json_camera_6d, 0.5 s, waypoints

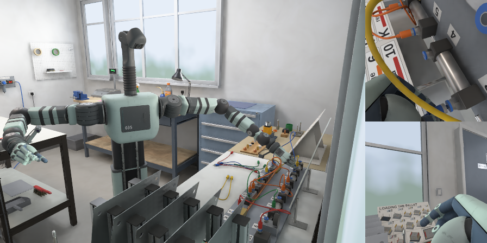R -451 121 804, 89 44 -11, -1 -23 -97, 17, tips 12 19 104, 13 60 105, 6 36 62, -8 34 55. L 566 229 1285, 80 59 13, 0 -23 97, 2, tips 14 -28 104, 13 -48 106, 6 -38 53, -9 -36 47. Base. Camera 632, -1 -97 -25
{"right": {"position": [-0.451, 0.121, 0.804], "rotation": [0.458, -0.867, 0.197, -0.007, -0.225, -0.974], "gripper": 0.017, "thumb": [0.012, 0.019, 0.104], "index": [0.013, 0.060, 0.105], "middle": [0.006, 0.036, 0.062], "ring": [-0.008, 0.034, 0.055]}, "left": {"position": [0.566, 0.229, 1.285], "rotation": [-0.601, 0.777, 0.185, 0.004, -0.228, 0.974], "gripper": 0.002, "thumb": [0.014, -0.028, 0.104], "index": [0.013, -0.048, 0.106], "middle": [0.006, -0.038, 0.053], "ring": [-0.009, -0.036, 0.047]}, "base": [0.000, 0.000, 0.000]}

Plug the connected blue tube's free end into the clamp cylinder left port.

{"right": {"position": [-0.450, 0.121, 0.804], "rotation": [0.459, -0.866, 0.197, -0.006, -0.225, -0.974], "gripper": 0.017, "thumb": [0.012, 0.019, 0.104], "index": [0.012, 0.059, 0.105], "middle": [0.006, 0.036, 0.061], "ring": [-0.008, 0.034, 0.055]}, "left": {"position": [0.564, 0.241, 1.290], "rotation": [-0.608, 0.776, 0.168, 0.003, -0.209, 0.978], "gripper": 0.000, "thumb": [0.019, -0.055, 0.091], "index": [0.019, -0.018, 0.089], "middle": [0.006, -0.038, 0.052], "ring": [-0.009, -0.037, 0.047]}, "base": [0.000, 0.000, 0.000]}
